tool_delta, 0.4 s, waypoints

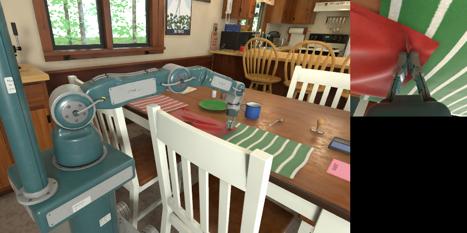R 298 456 959, 0 100 0, 96 0 -29, 2. Base. Camera 1232, 1 39 92, 100 -3 0

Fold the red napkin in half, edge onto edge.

R500500491500500500498 B500500500
